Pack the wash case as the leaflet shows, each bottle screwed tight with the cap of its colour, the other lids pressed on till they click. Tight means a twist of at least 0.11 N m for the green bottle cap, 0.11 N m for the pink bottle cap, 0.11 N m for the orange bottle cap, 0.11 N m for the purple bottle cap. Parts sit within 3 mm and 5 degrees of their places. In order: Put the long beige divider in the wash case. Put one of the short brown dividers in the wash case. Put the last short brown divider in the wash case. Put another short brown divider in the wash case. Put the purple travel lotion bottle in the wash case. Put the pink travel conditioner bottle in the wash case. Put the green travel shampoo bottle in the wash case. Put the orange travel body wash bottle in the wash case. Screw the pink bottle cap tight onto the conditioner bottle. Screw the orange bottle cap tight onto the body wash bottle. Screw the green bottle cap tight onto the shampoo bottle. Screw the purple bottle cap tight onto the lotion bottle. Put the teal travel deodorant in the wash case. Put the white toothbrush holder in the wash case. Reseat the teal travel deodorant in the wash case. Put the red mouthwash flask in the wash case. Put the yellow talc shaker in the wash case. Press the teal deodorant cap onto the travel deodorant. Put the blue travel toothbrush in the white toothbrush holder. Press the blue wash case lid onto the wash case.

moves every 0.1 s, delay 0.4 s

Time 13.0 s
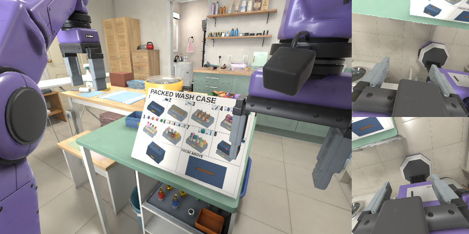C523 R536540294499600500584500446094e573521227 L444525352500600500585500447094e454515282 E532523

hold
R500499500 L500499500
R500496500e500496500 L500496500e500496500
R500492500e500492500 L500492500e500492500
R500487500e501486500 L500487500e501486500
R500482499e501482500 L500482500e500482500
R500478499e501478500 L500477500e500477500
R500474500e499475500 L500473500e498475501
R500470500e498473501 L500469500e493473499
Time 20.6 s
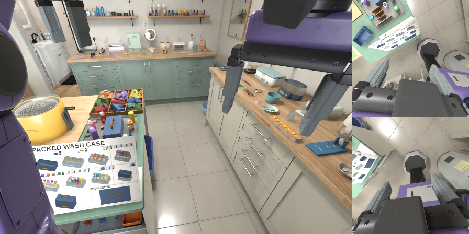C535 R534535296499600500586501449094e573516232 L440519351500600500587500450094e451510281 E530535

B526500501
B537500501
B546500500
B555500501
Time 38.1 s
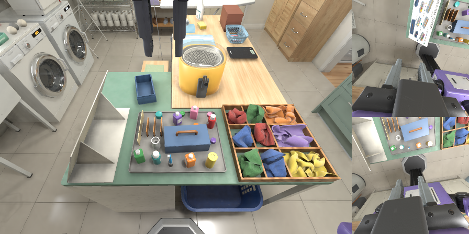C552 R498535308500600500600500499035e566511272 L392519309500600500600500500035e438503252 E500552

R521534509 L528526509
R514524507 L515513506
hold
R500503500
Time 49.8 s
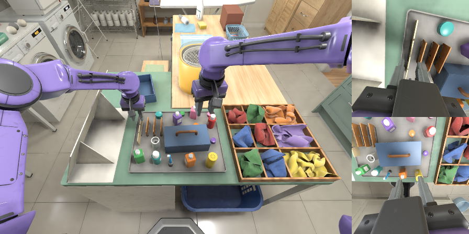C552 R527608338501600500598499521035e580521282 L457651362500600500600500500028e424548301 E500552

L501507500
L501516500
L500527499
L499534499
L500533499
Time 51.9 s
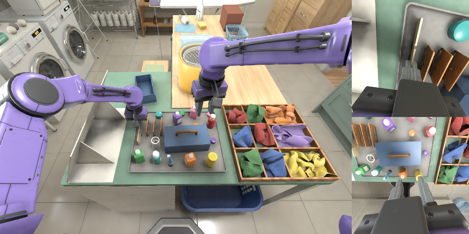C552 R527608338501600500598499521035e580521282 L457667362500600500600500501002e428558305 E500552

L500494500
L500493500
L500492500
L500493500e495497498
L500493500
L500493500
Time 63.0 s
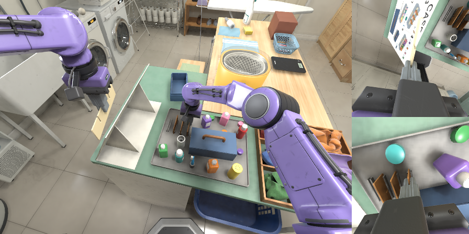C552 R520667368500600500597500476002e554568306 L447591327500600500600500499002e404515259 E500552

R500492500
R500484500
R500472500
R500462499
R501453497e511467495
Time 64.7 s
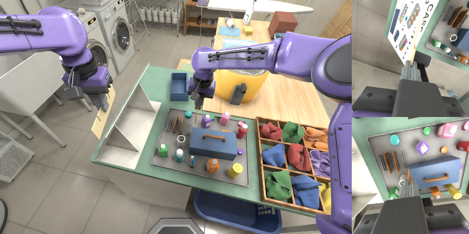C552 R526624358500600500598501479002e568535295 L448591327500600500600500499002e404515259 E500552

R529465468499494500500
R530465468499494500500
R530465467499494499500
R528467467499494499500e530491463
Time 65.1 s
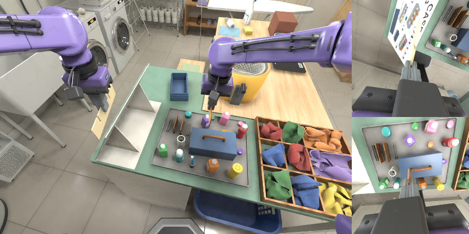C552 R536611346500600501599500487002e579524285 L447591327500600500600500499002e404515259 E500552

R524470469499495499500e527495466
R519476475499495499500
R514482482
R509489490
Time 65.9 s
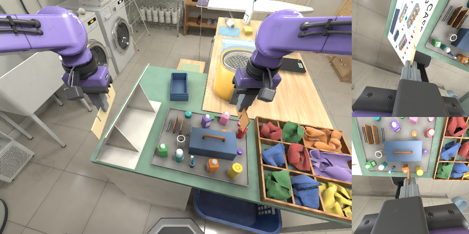C552 R552591327500600501600500499002e598515261 L447591327500600500600500499002e404515259 E500552

hold
B500500502
B500500506
B500500514
B500500522
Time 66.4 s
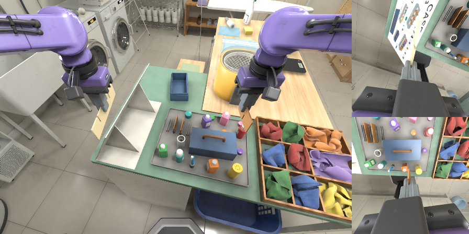C552 R553590326500600500600500499002e599515259 L447591327500600500600500499002e404515259 E500552

B500500529
B500500536
L499500499 B500500543
R499500500 B500500549
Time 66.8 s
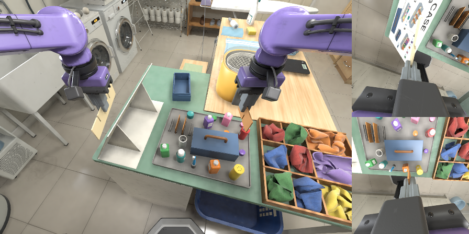C552 R553590326500600500600500499002e599515258 L447591327500600500600500499002e404515259 E500552

B500500555
L499500500 B500500561
R499499500 B500500566
B500500570
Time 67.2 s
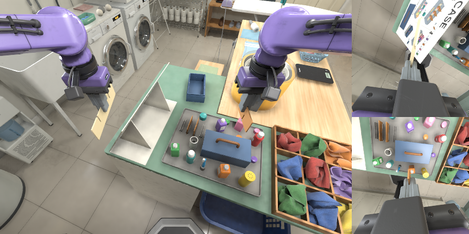C552 R553590326500600500600500499002e600515257 L447591327500600500600500499002e405515260 E500552

L499500499 B500500574
B500500578
L499499499 B500500581
B500500583
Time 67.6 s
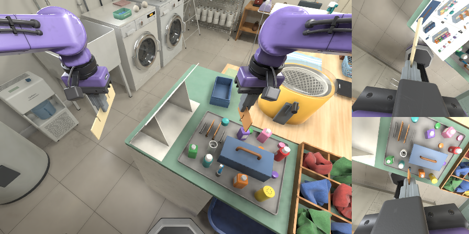C552 R553590326500600500600500499002e600515257 L447591327500600500600500499002e405515261 E500552

R499500500 B500500585
B500500586
B500500586
B500500586
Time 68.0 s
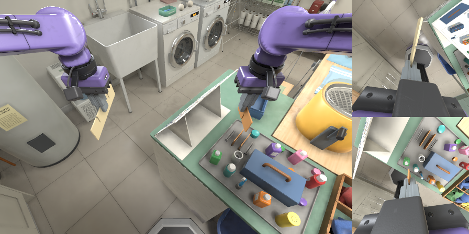C552 R553590326500600500600500499002e600515256 L447591327500600500600500499002e405515261 E500552

B500500586
B500500584
B500500581
B500500578
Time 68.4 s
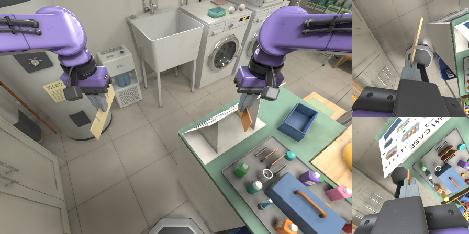C552 R552590327500600500600500499002e600515256 L447591327500600500600500499002e405515261 E500552

B500500575
B500500572
B500500567
R501500499 B500500561
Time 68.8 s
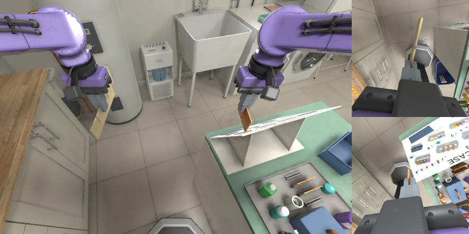C552 R552590327500600500600500499002e600515257 L447591327500600500600500499002e405515261 E500552

L501500500 B500500555
B500500550
B500500544
B500500537
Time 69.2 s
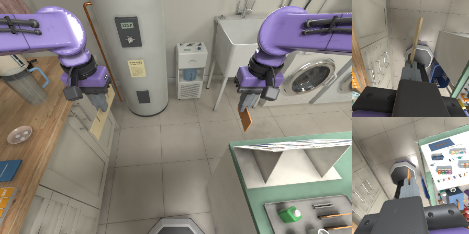C552 R552590327500600500600500499002e600515257 L447591327500600500600500499002e405515260 E500552

B500500529
B500500522
R502500499 B500500515
L502499500 B500500508
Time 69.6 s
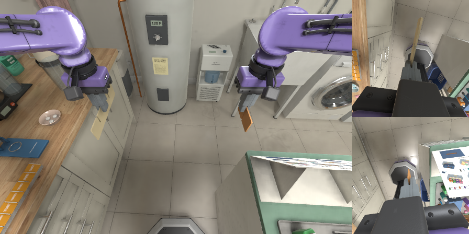C552 R553590327500600500600500499002e600515258 L447591327500600500600500499002e404515260 E500552

B502500502
B508500500
B516500499
B524500499
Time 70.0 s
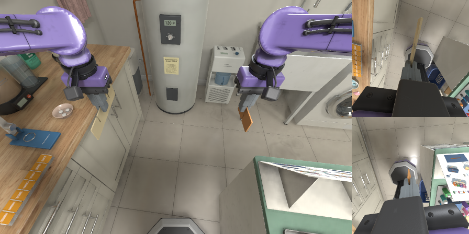C552 R553590326500600500600500499002e599515259 L447591327500600500600500499002e404515259 E500552

B532500499
B540500500
L500501502 B547500500
B553500499
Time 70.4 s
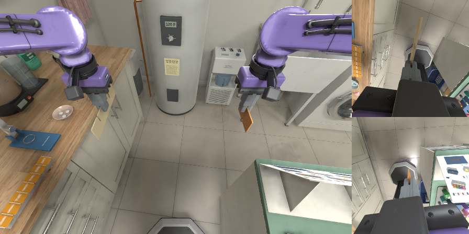C551 R553590327500600501600500499002e599515259 L447590327500600500600500499002e404515258 E500552

B558500499
B563500499
B567500499
B570500499
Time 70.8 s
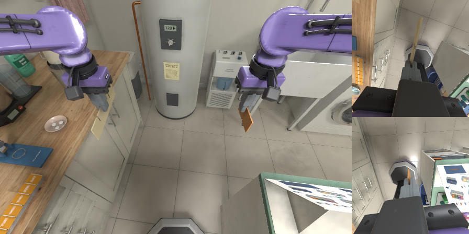C552 R553590326500600500600500499002e599515257 L447591327500600500600500499002e404515256 E500552

R500500501 B571500499
B573500499
B573500499
B572500499
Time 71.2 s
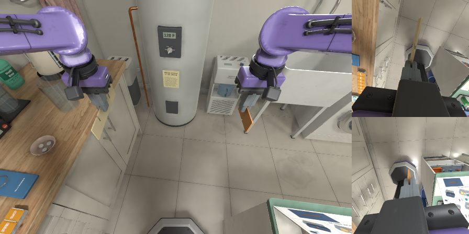C552 R553590326500600500600500499002e599515256 L447591327500600500600500499002e404515255 E500552

B570500499
B568500500
B565500500
B560500499
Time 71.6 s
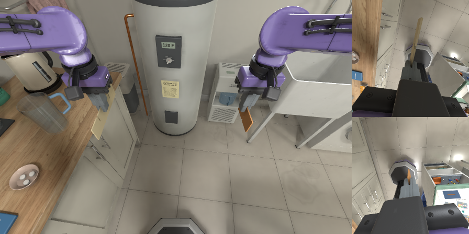C552 R553590326500600500600500499002e599515255 L447591327500600500600500499002e404515255 E500552

B555500499
B549500500
B542500500
B535500499
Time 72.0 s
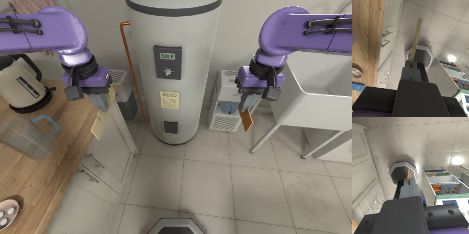C552 R553590326500600500600500499002e599515256 L447591327500600500600500499002e404515255 E500552

B527500499
B519500500
B511500500
hold
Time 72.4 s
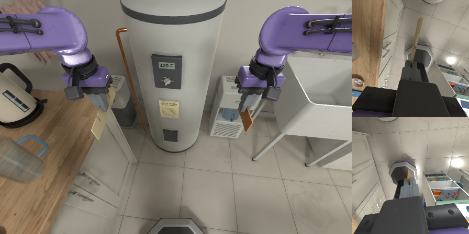C552 R553590326500600500600500499002e599515257 L447591327500600500600500499002e404515256 E500552

B503500496
B505500490
B509500482
B512500476
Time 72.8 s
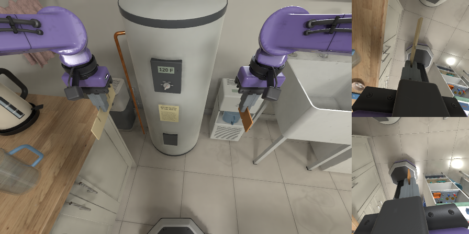C552 R553590326500600500600500499002e599515258 L447591327500600500600500499002e404515258 E500552

L502501503 B515500470
B518499464
R501500499 B522499457
B525499453
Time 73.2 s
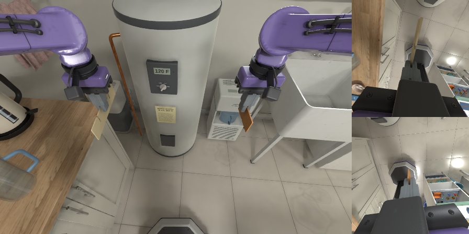C552 R553590327500600500600500499002e599515260 L448591327500600500600500499002e404515258 E500552

B527499448
R501500501 B529498442
L501500501 B532498437
B535498435
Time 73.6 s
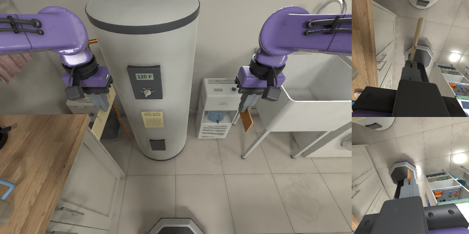C552 R553590326500600500600500499002e599515260 L448591327500600500600500499002e404515256 E500552

R502500500 B537498431
B538497426
B540497422
B542497421
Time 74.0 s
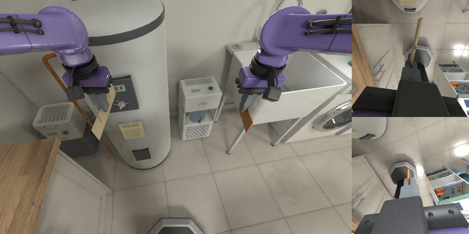C552 R553590326500600500600500499002e599515259 L448591327500600500600500499002e404515255 E500552

B543497419
B544496416
B544496414
B545496414
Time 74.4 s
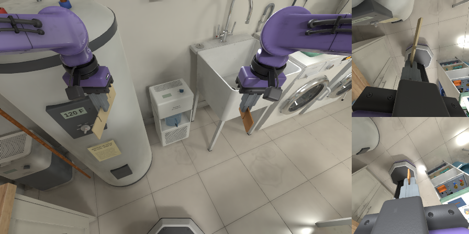C552 R553590326500600500600500499002e599515259 L448591327500600500600500499002e403515254 E500552

B545496415
B545496414
B545496415
R501500499 B545496416
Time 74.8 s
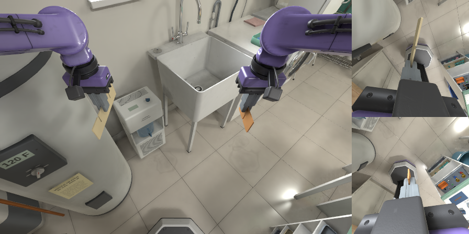C552 R553590326500600500600500499002e599515259 L448591327500600500600500499002e403515253 E500552

B544496417
B542496419
B541496422
B540496425
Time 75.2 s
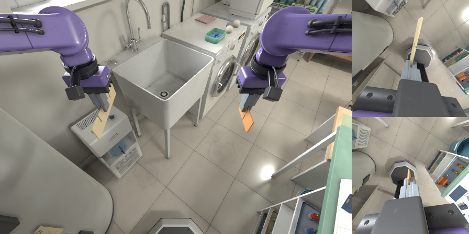C552 R553590326500600500600500499002e599515259 L448591327500600500600500499002e403515253 E500552

B538497428
B536497432
B534497435
B532497439
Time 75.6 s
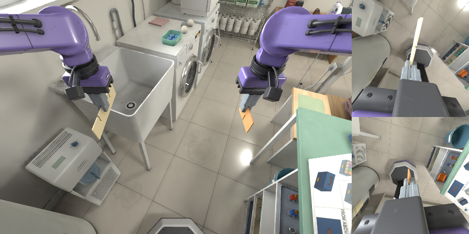C552 R553590326500600500600500499002e599515259 L448591327500600500600500499002e403515254 E500552

B529497445
R500500499 B527498451
B524498458
B521498463
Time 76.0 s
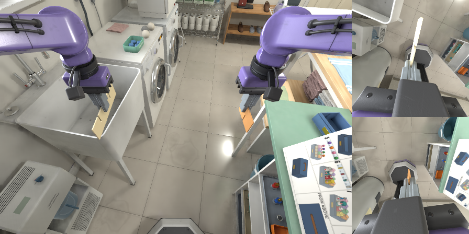C552 R553590326500600500600500499002e599515259 L448591327500600500600500499002e404515254 E500552

B518498467
R499499499 L499499498 B515499473
B511499480
B508499485
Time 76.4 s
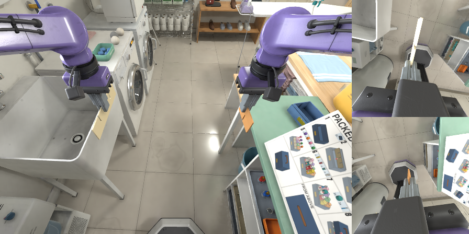C552 R553590326500600500600500499002e599515259 L448591327500600500600500499002e404515256 E500552

R498499499 L498500498 B505499489
B503499494
B505499497
B513499498
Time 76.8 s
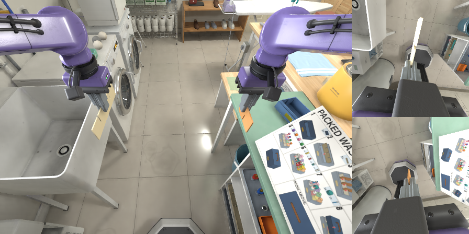C552 R553590326500600500600500499002e599515259 L448591327500600500600500499002e404515257 E500552

B523499500
B533499506
B542500510
B550500511
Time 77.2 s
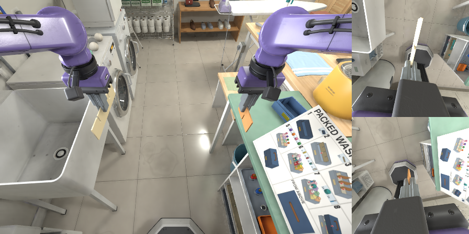C552 R553590327500600500600500499002e599515260 L447591327500600500600500499002e404515258 E500552

B557501510
B562501510
B567502509
B569502507
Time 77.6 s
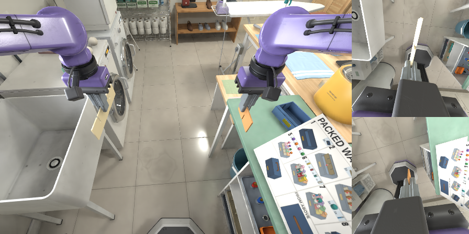C552 R553590326500600500600500499002e599515257 L447591327500600500600500499002e404515256 E500552

B571502505
B571502503
B569502503
B565502502
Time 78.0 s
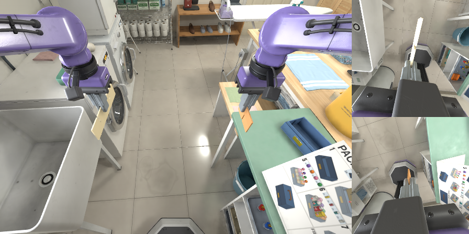C552 R553590327500600500600500499002e599515256 L447591327500600500600500499002e404515256 E500552

B561502500
B555502498
B548501497
B540501497
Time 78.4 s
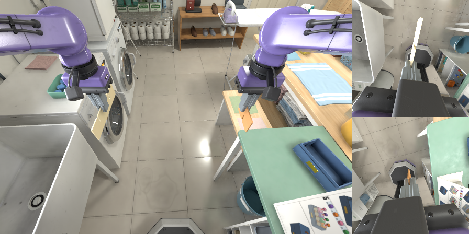C552 R553590326500600500600500499002e599515255 L447591327500600500600500499002e404515255 E500552

B532501498
B522501498
B512501497
L500498497
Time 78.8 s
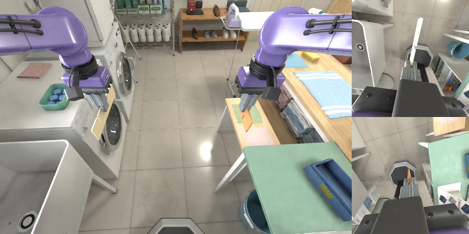C552 R553590326500600500600500499002e599515256 L447591327500600500600500499002e404515255 E500552

hold
hold
hold
hold
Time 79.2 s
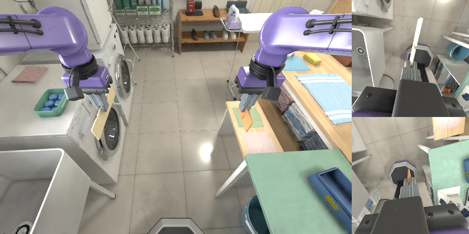C552 R553590326500600500600500499002e599515258 L447591327500600500600500499002e404515257 E500552

hold
hold
hold
B501500500
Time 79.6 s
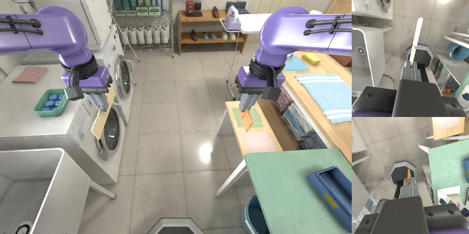C552 R553590326500600500600500499002e599515259 L447591327500600500600500499002e404515259 E500552

B509500500
B524500500
B539500498
B549499495
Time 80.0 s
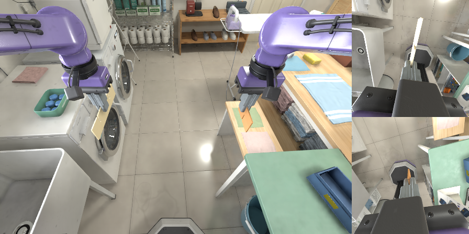C552 R553590326500600500600500499002e599515259 L447591327500600500600500499002e404515259 E500552

B552499495
B547499497
B536499499
B520499499
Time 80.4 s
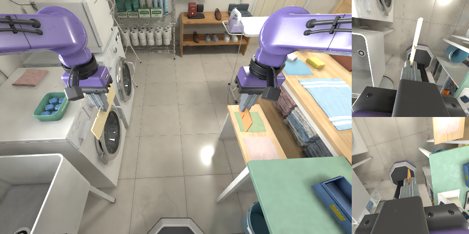C551 R553590327500600501600500499002e599515258 L448590328500600501600500499002e404515257 E500552

B506499498
B501499495
B502499488
B504499479
